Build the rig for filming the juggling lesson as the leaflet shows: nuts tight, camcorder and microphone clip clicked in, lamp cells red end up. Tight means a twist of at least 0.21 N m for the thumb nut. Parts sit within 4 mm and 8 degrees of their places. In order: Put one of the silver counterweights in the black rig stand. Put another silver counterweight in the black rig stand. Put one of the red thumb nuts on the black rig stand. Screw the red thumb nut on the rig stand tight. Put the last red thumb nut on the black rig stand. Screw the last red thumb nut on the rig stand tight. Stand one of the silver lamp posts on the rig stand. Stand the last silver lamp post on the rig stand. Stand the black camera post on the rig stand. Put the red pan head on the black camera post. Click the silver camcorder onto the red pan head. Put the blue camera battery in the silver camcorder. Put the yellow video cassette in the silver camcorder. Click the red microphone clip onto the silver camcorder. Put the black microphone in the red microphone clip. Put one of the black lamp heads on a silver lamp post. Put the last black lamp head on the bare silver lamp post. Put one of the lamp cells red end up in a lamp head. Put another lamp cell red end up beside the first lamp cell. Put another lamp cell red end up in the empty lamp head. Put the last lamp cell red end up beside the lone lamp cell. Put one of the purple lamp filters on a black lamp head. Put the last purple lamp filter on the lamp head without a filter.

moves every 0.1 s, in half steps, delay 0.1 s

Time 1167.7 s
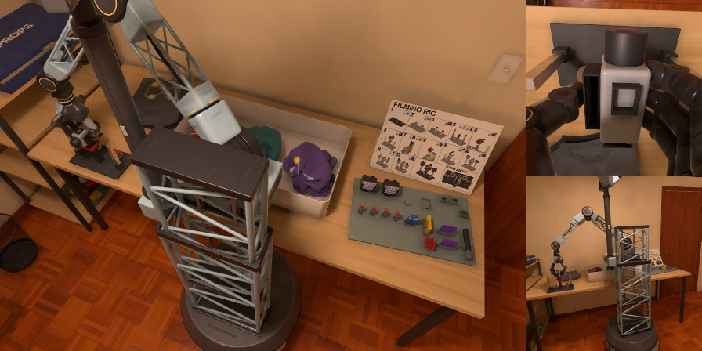C553 R321750495498600502408497539052t500460675i530536678m500536678r470536678e409605476

R501502498
R501502498
R500504500
R502504501
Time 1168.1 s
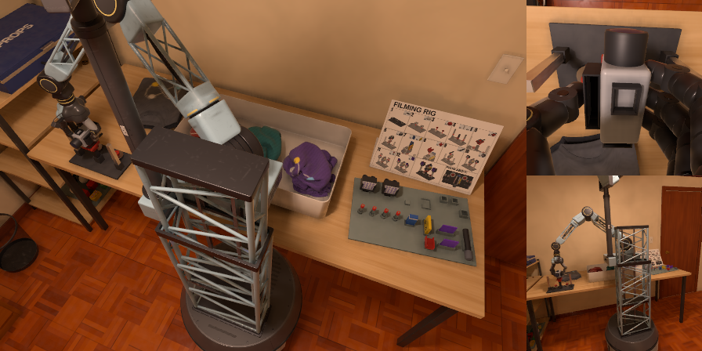C553 R321751495498600502408497539052t500460675i530536678m500536678r470536678e408606476

R500504500
R503504499
R501504498
R500502500
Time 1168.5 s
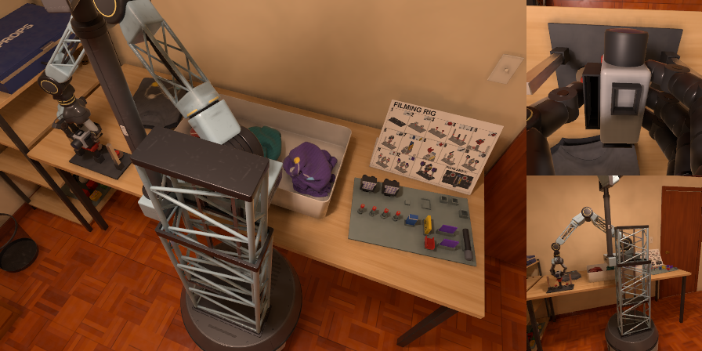C553 R321752495498600502408497539052t500460675i530536678m500536678r470536678e408607476

R500500500
R502502501
hold
hold
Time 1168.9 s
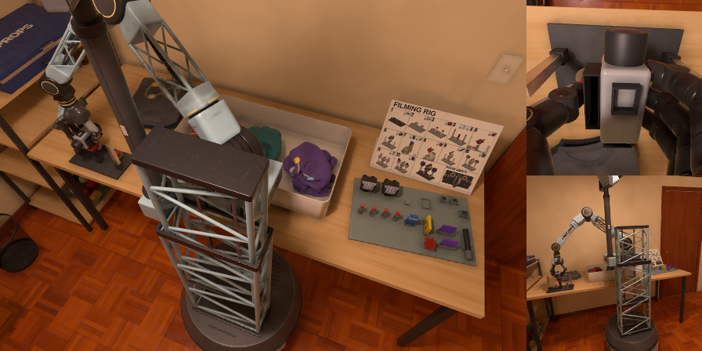C553 R321753495498600502408497539052t500460675i530536678m500536678r470536678e407607477

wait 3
R500500500
hold
R500502500
hold
R503504499
hold
R503506499
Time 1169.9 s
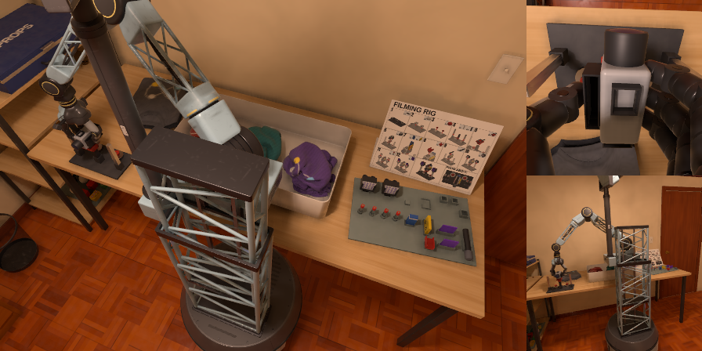C553 R321753495497600502408497539052t500460675i530536677m500536678r470535678e407607477

R500508500
R502508501
R502510501
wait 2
R502506501
R503502499
R501498498
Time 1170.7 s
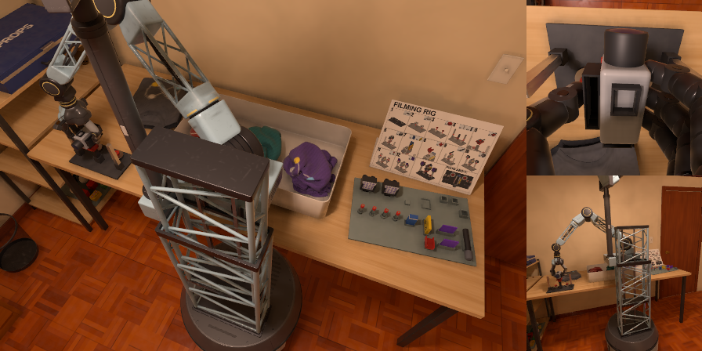C553 R321754495497600502408497539052t500460675i530535677m500535678r470535678e407607477

R501496498
R498494499
R499492502
hold
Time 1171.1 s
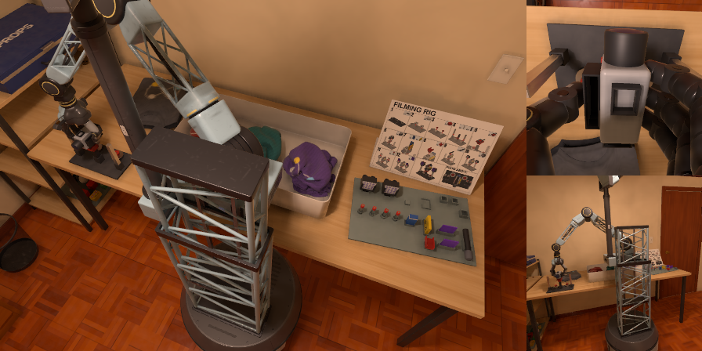C553 R321753495498600502408497539052t500460675i530535677m500535678r470535678e407607477

R500494500
hold
hold
hold
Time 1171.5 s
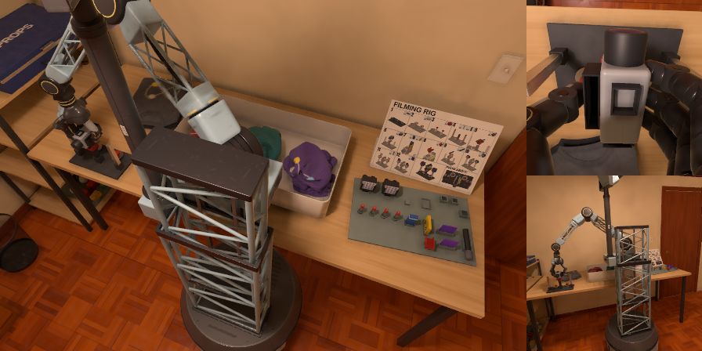C553 R321753495498600502408497539052t500460675i530535677m500535678r470535678e407607476

hold
R502500501
R502502501
R503504499
R501502498
R501502498
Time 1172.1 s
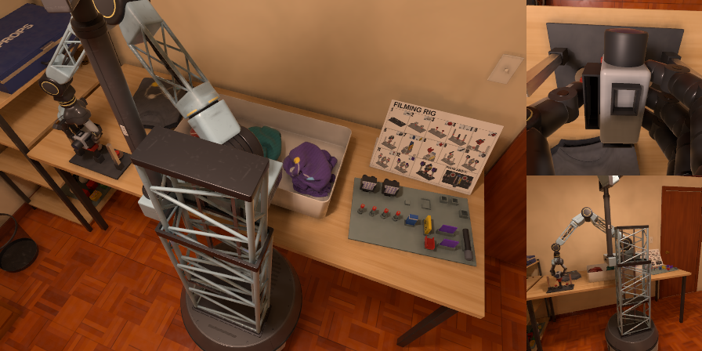C553 R321753495498600502408497539052t500460675i530535677m500535678r470535678e407607477

R500502500
hold
hold
R500498500
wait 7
Rt500521495i500489498m500488497r500488497
Rt500506499i500497500m500496500r500496500
Rt500499500i500501500m500501500r500501500
hold
Ri500501500m500501500r500501500
Rt500500499i500501500m500501500r500501500
Rt500497500i500503500m500503500r500503500
Rt500493500i500508500m500509500r500509500
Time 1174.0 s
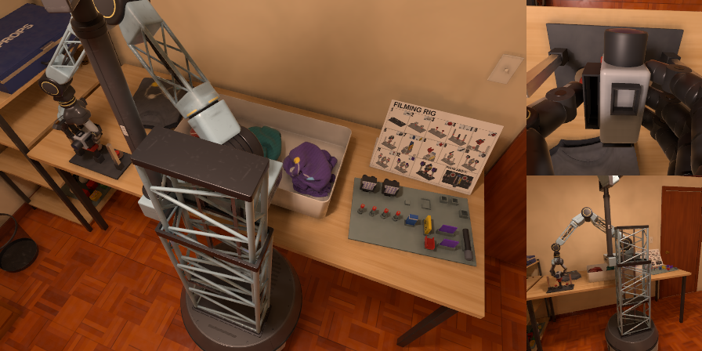C553 R321753495498600502408497539058t500457675i530538678m500538678r470538678e407607477

Rt500489500i500511500m500511500r500511500
Rt500492500
Rt500497500
hold
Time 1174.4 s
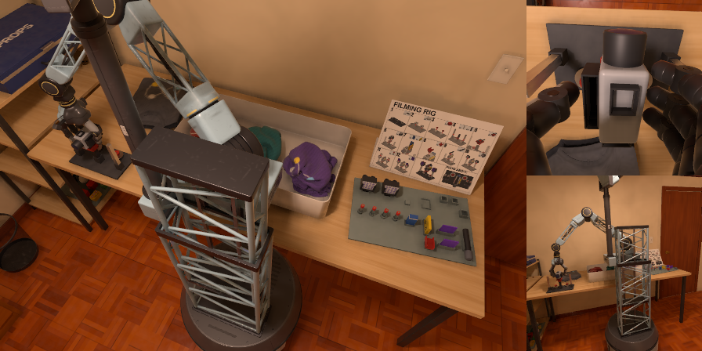C553 R321753495498600502408497539077t500448676i530548678m500548678r470548678e407607477

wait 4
R502492501
R504482500
R503464499
R503450499
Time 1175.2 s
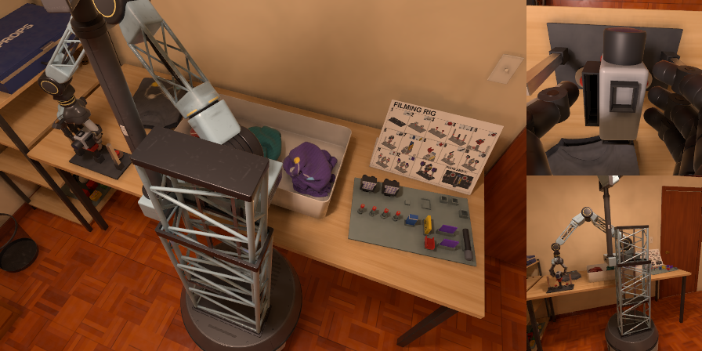C553 R321752495498600502408497539077t500448676i530549678m500549678r470549678e408606476

R500438500
R500436500
R500446500
R500460500
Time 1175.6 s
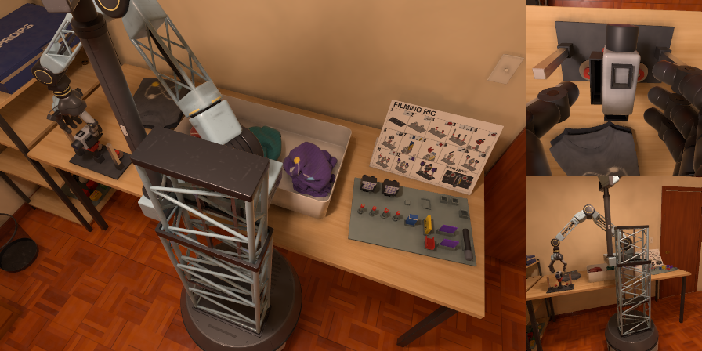C553 R321740495497600502408497539077t500448676i530549678m500549678r470549678e412601474

R500480500
R500492500
hold
hold
